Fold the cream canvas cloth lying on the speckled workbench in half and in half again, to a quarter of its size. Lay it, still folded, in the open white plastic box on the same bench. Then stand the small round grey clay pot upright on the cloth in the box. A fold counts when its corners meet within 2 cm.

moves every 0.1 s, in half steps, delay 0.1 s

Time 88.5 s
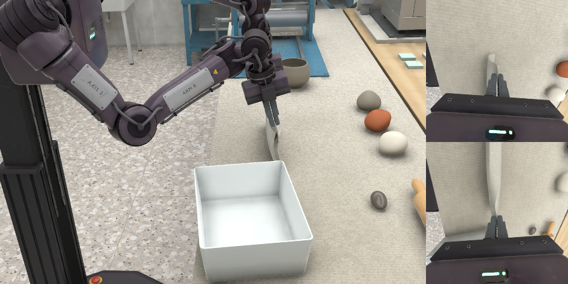C529 R534646536524597501597476508002e448622496 L539656599521598499597479493003e471573649

R473520498500500494500 L473514498500500492500
R476520498502500493500 L475514500500500492500
R477518500500500492500 L476512498499500490500
R477516500502500490500 L476510501497500489500
R476516498502500490500 L475510502499500487500
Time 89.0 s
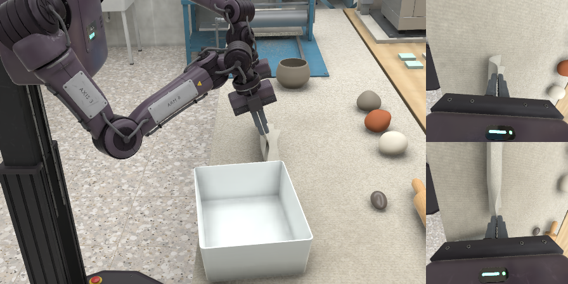C529 R528652536531595502595469508002e440628492 L532660599530596498595470493003e464575655

R472518500500500489500 L473512504500500486500
R472518500500500489500 L475514502500500486500
R473518498502500490500 L476514501499500487500
R476518498503500489500 L476514501499500487500
R477520500502500487500 L476514504499500487500
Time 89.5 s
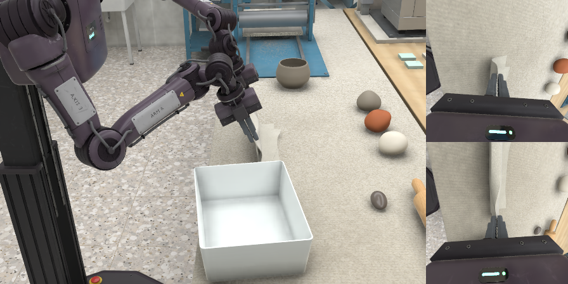C529 R521657536540592503591460508002e431632487 L526664600541591497591459493003e456576661

R476520498500500489500 L475516502499500487500
R476520498500500489500 L476514501499500487500
R476520498500500489500 L477514502500500489500
R476520498502502490500e468504484 L477514502499500487500
R476518498502502490500 L477516500500500486500
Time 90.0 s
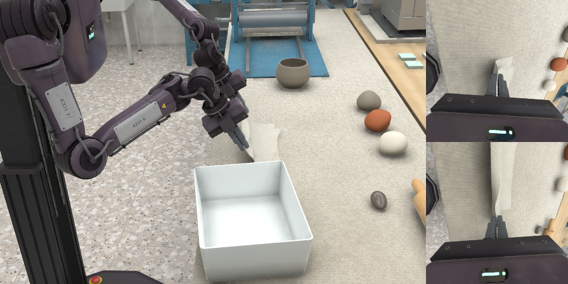C529 R515663536549587504586450508002e420634484 L520668601551586496586449494003e448577666

R476518498500500489500 L479514498500500486500
R476518501500500489500 L477514497499500487500
R476518501500500489500 L477512500499500487500
R476518501502500487500 L476510498499500487500
R473520501503500489500 L473510498500500486500
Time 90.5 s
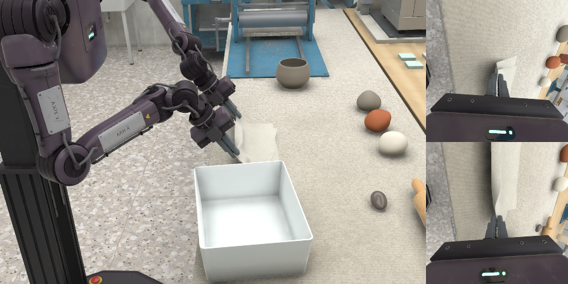C529 R509668537558581504581442507002e412635479 L514673601561579496579439495003e443578668

R473520501502500490500 L473508501500500486500
R475518500500500489500 L475506502500500486500
R475518500500500489500 L475508502499500484500
R473516501502500490500 L475510502497500486500e504514493
R475514500502500490500 L475510502499500487500
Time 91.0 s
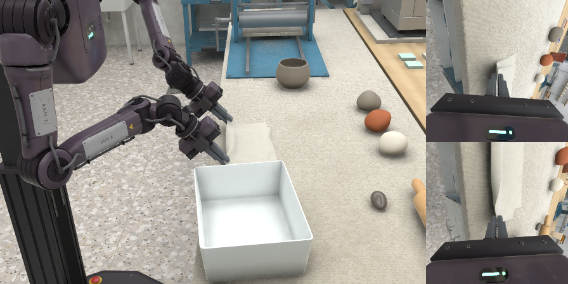C529 R502674537566575505575434506002e403635476 L507676602571571495570429495003e440581668

R476514498500500492500 L479508501500500486500
R479510498500500492500 L482506501500500489500
R483506500 L487502501500500492500
R490504498500500497500 L490502501500500494500
hold
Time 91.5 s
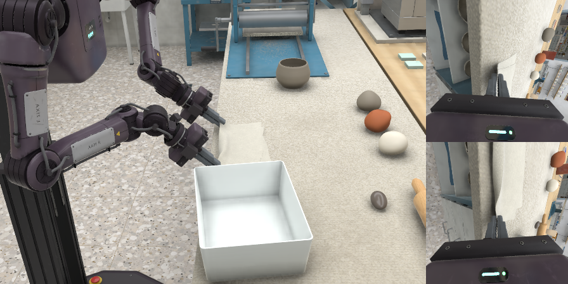C529 R497677538571570506570429506002e398634473 L502678603577563494563422495003e441585667

hold
hold
R499500499501500499514
R499498499501500499508
L497498497
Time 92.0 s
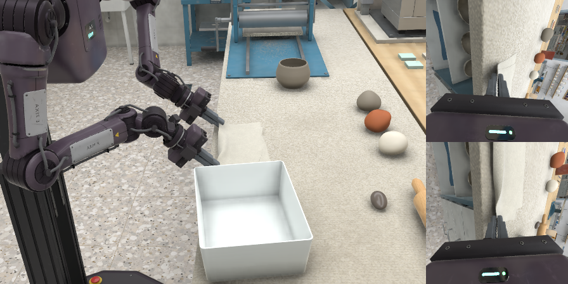C529 R496678538572570506569428506002e398633473 L502678603578562494562422495003e441586666

hold
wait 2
R499498499500500500506
hold
hold
R497498500
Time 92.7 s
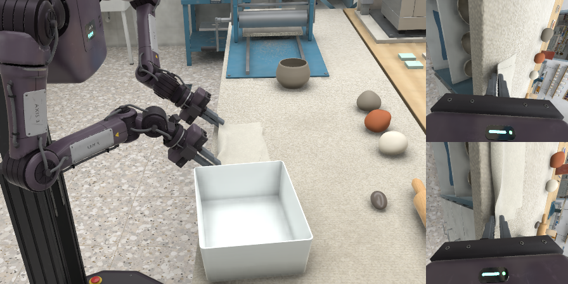C529 R496678538571570506569428506014e398633473 L501678603578562494562422495003e441586666

R496496499
R490494498
R483492497499500501500
R477486497
R476482495500500503500e499502496
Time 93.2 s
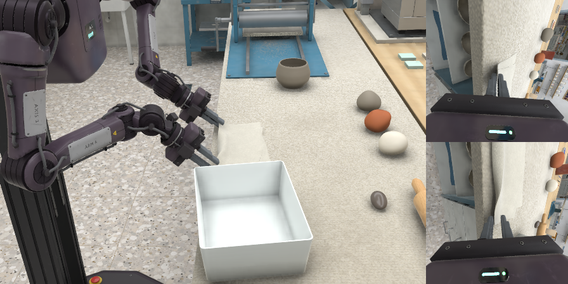C529 R494676538571570506570429506016e397633473 L501678603578562494562422495003e441586666

R482480495500500506500
R490480496500500508496
R501478496498502516500
R513476493497502523493
R520476489497500528500e558506525
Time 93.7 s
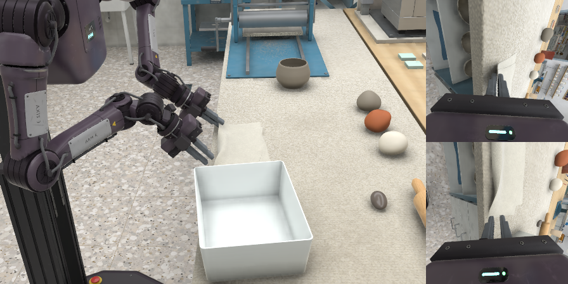C529 R492671537564577505577436506008e398634474 L501678603578562494562422495003e441586666

R524476485497500531500
R527482488498500533500e595496506
R528490492498500530500
R533498488495500530500
R536502488495500530492
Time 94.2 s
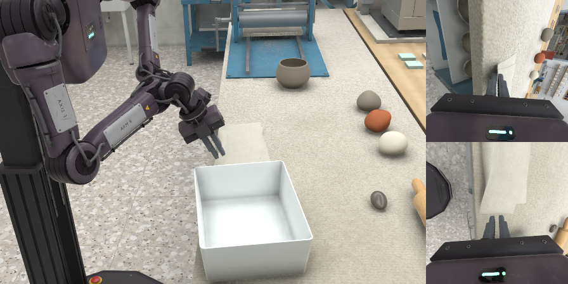C529 R500667534540592503591460508008e419634477 L502678603578562494562422495003e441586666

R541508488498498530500
R547510485497498528500
R543510484495498527500
R540510484497500523500
R530512488498500516500
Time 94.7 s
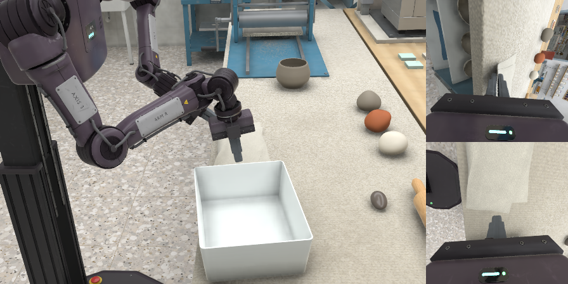C529 R512669530513599499599487510000e433631488 L501678603578562494562422495003e440586666

R520512492500498508500
R509514494
R500518497500500500500
R499520499
R500518500
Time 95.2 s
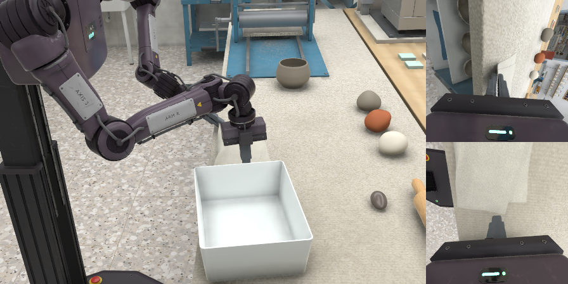C529 R516674529507600499599493510000e436629494 L501678603578562494562422495003e440586666

R499510499
R497504497
hold
R499498499
hold
Re494502500
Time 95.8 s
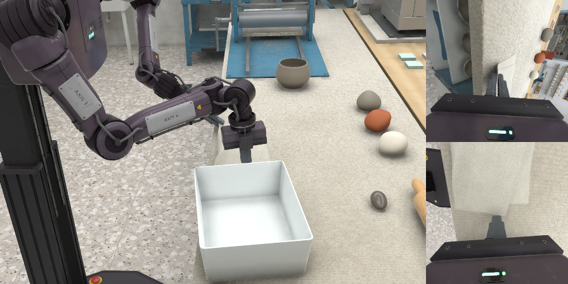C529 R516676529507600499599493510000e435629496 L501678603578562494562422495003e440586666

hold
Re487506498
hold
Re489504500
hold
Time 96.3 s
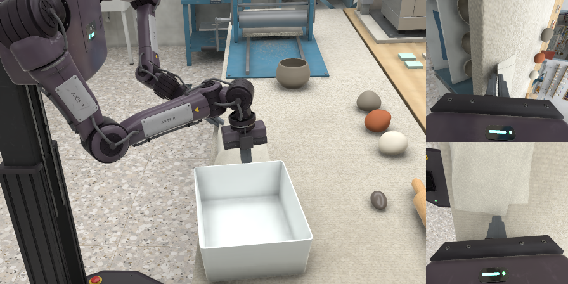C529 R516676529507600499599493510000e433630495 L501678603578562494562422495003e440586666

R499500499e487504501
R506504503500500492500
R511510506500500486500
R511512506500500486500
R510514504500500489500
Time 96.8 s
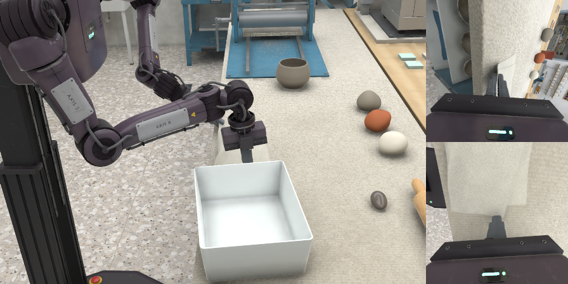C529 R518678530512599499599488510000e429632494 L501678603578562494562422495003e441586666

R504516501
R500516500
R500512500
R499508499
R500508500
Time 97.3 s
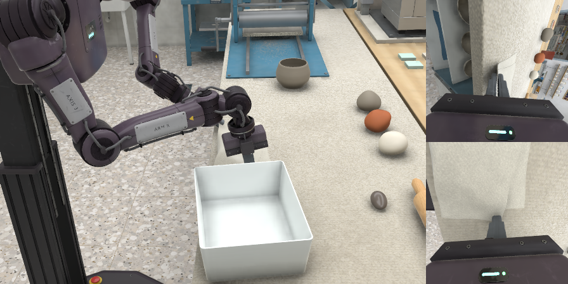C529 R520681531517598499598483510000e428632495 L501678603578562494562422495003e441586666

R503508503
R506506503
R507506504
R508506503
R510506504
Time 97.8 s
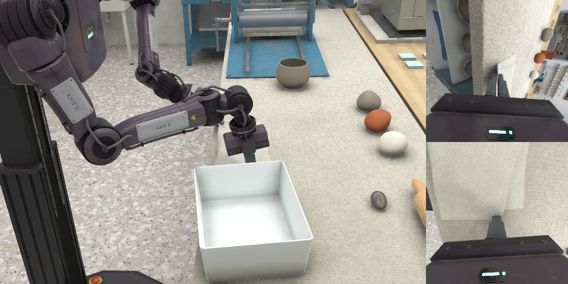C529 R521681532517599499598483510000e430631496 L501678603578562494562422495003e441586666

R510506504
R511506506
R513506507
R513506507
R508506503
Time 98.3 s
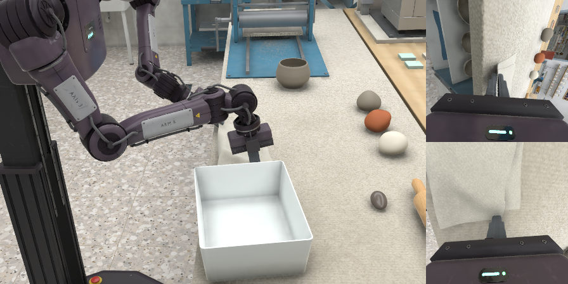C529 R524681534517599499598483510000e433630498 L501678603578562494562422495003e441586666

hold
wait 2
R499498499 L499498499500500500507
R497492497
R499490496
R497494497 L497498497
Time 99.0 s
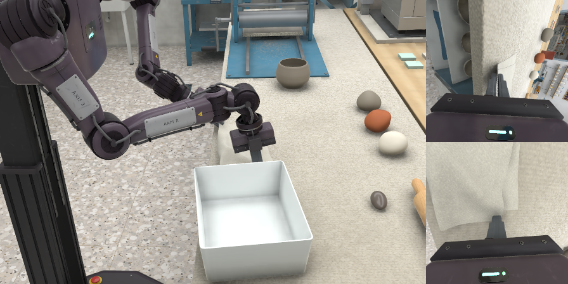C529 R525681534517599499598483510000e434630498 L502678603578562494562422495003e440586666

Re502500493 L494498497500500497513
R499492499
R500486497 L497496497500500500500
R501484501 L492492500
R503486503 L483488503
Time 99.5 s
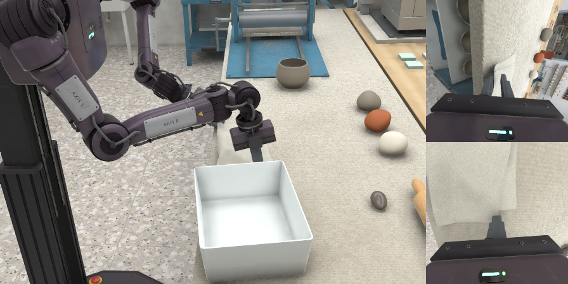C529 R525679534517599498598483510000e434630497 L501678603578562494561421495016e440586666

R507486507 L470482501501500501500
R511486509 L462476498501500504500
R513490507 L465476498
R513496507 L475476500500500506503
R514496506 L493476498501500510500
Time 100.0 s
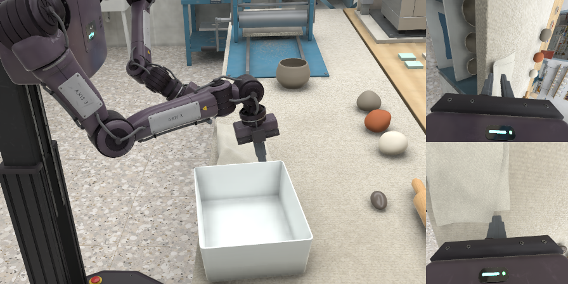C529 R528676536517599498598483510000e437628498 L494673603577563494563423495016e437583669

R514498506500500497500 L509478497501500516494
R511500506 L516482493500500520500
R508498503500500497500 L520484492501500521500
R507496502500500497500 L520484495502500523489
R506498503500500497500 L521484499501500524500
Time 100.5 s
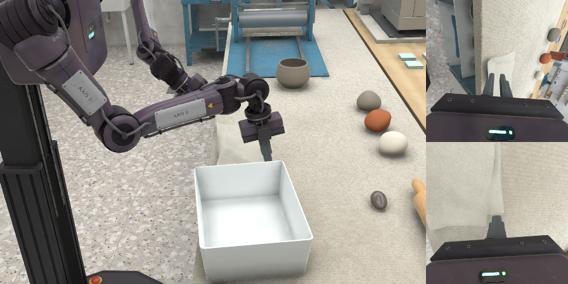C529 R532675538519598498598482510000e440626500 L497668602567574495574433495010e433574672

R506500503500500497500 L521488499501500524500
R506498503500500497500 L524492499502502525500
R506498503e509496497 L528498498504502530500
R504498501 L537504495504500533500e578508466
R504498499 L547506494504502535503
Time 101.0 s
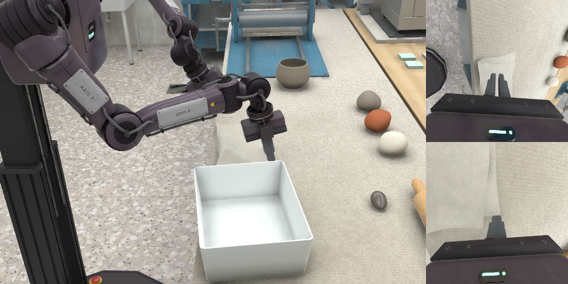C529 R534675540521598498597480510000e441626500 L504665602548588496587452493006e441573670

R504498501 L554508492505506537494
R503500500e508502503 L557512492505506537500
R503500500 L560512492505506534500e586508433
R501500499 L555510491504508530500
R503498500 L547508491502506523500
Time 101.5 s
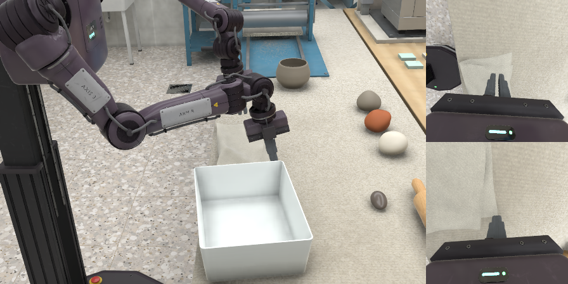C529 R536676540520598498597480510000e443625500 L520668601516599499598484488001e463575656

R503500500 L533510493503504514500
R501500501 L521510496501502507500
R501500501 L514514497
R501500501 L509516497
R500500500 L503520497
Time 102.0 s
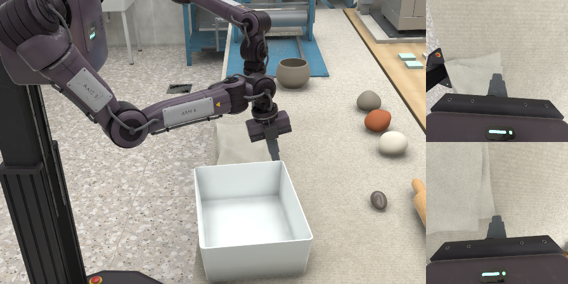C529 R537676541521598498597480510000e444624501 L529672599503600500599497484000e473577644

R499500499e509494497 L501518499
hold
hold
hold
hold
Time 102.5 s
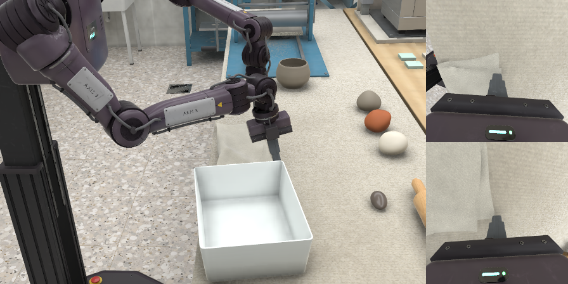C529 R538676541521598498597480510000e445624501 L530675599504600500599496484000e474578643

hold
R496508501 L501510501501500504500
R496518504 L504520504501500507500
R496520504 L503524503
R496518501 L501522501
R494516500 L497518500501500501500
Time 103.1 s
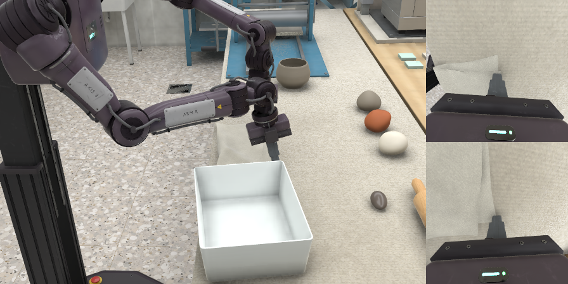C529 R537680542520598498597480510000e445624501 L531679600500600500599500484000e475580639

R496510499 L497510500
R494510497 L496504501
L497504503
L497506506
L497506508
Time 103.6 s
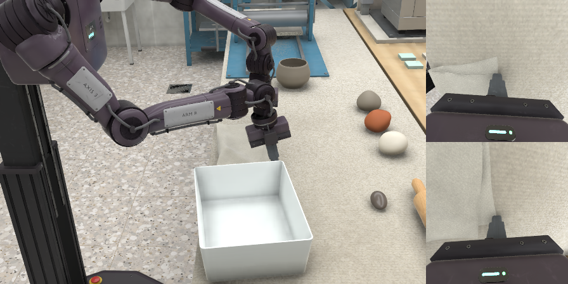C529 R537681542521598498597479510000e444624501 L531681600500600500599500484000e476581638

L497506511500498500500
L498506513500496500500
L498506513501494501500
L497506514503494500500
L497504514501494499500
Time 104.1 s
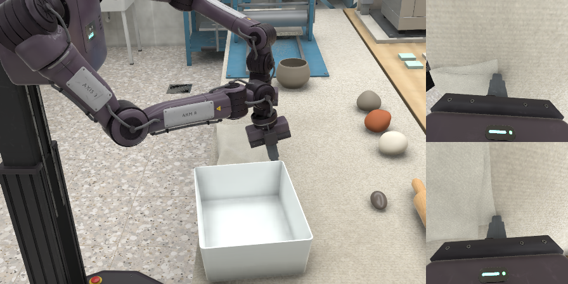C529 R537681542521598499597479510000e445624501 L532681602499600499599500486000e475581639

L497504514501492499500
L496504515503492500500
L496506515501492501500
L494506511501494501500
hold
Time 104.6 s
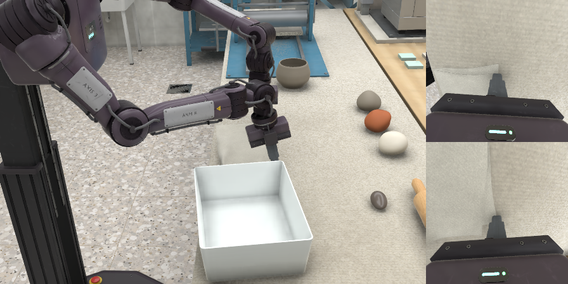C529 R537681542521598498597479510000e445624501 L531681604500600499600500493000e474581640

hold
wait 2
L496506507501498499500
R494510494 L496504510501496499500
R496508493 L496504510501494501500
R494508491 L496504510501494501500
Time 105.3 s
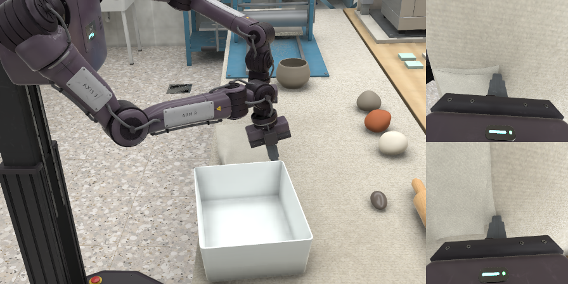C529 R537681542521598499597479510000e444624501 L531681605500600500600500496000e474581641

L497504508503496500500
R495508489 L497502508503496500500
L497502508503494500500
R495508489 L497504508500494500500
R495510489 L497504508500496500500
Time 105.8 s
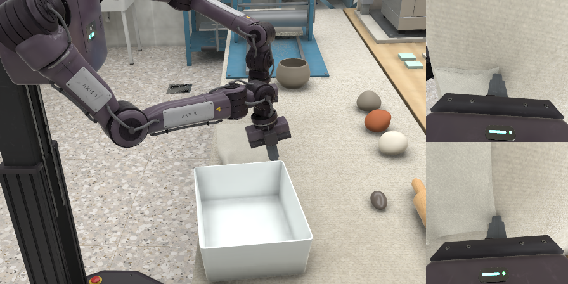C529 R537681542521598499597479510000e444624501 L531681607500600500600500500000e474581641

R496510487 L497504511503496500500
R495510486 L496504510503494500500
L497504508
hold
hold
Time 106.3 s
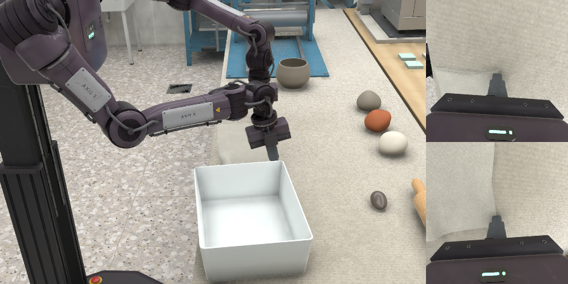C529 R537681541521598499597479510000e444624501 L532681609500600500600500504000e473581642

hold
L496504504501498499500
L496504507501496499500
L496504507501496501500
hold
L496504504503498500500
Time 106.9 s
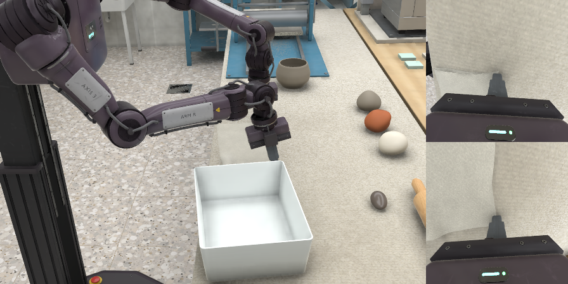C529 R537681541521598499597479510000e444624501 L532681609500600499600500506000e473581643

R495510489
L496502504
L496502504500498500500
L497504503
hold
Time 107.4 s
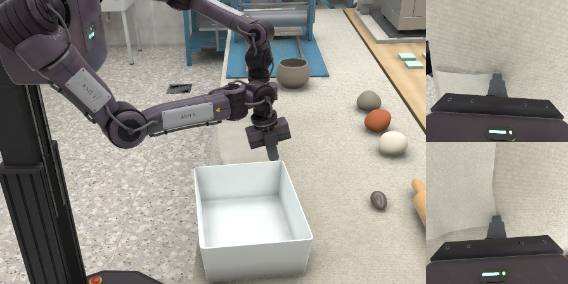C529 R537681541521598499597479510000e443624501 L531681610500600499600500507000e473581643

L497502500503500500500
R496510487 L497504497
R496508482 L497504494
R496508476 L497502489
R498508475 L499502482
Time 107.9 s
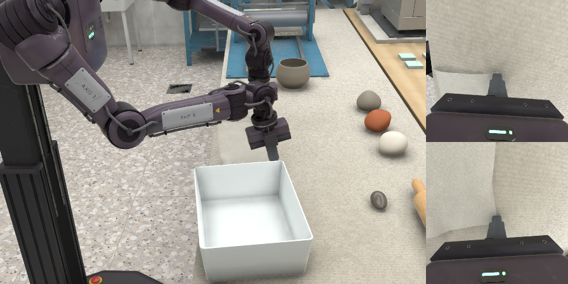C529 R537681540521598499597479510000e443625500 L531681609500600500600500508000e473581643

R500508472 L500502477
R502508470 L500504477
R500506472 L502504479
R500506472 L500504477
R500506472 L502504476
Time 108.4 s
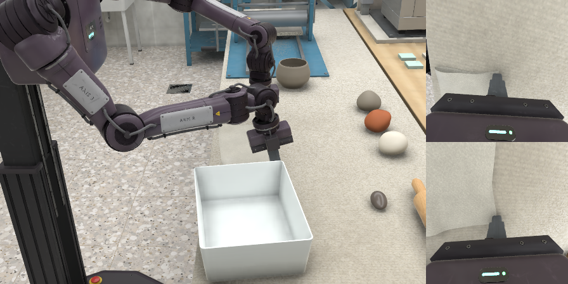C529 R537681534521598499597479510000e443625499 L532681604500600500600500507000e474582640

R500506472 L502504476
R498506472 L502502476
R498506472 L500502475
R499508473 L500502475
R500508475 L500502477
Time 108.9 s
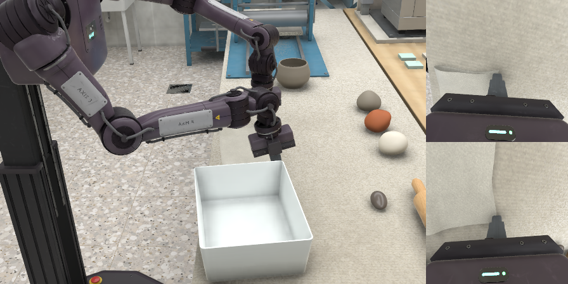C529 R538681529521598499597479510000e442626497 L533681599500600501600500507000e476583636

R502508473 L500502477
R502506473 L500502477
R500506475 L502502479
R499506479 L500502483
R497506483 L497502486
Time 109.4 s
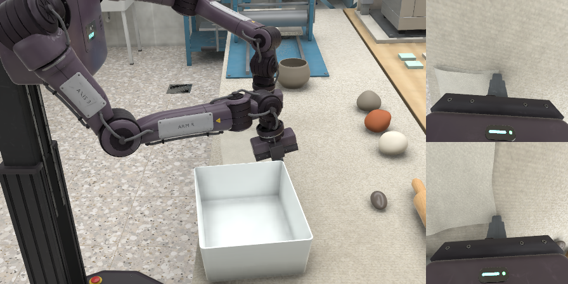C529 R539681524521598499597479510000e441626495 L534681594500600501600500507000e478583633

R497506486 L497500489
hold
hold
hold
R497494491 L497488497
R497482491 L497474497
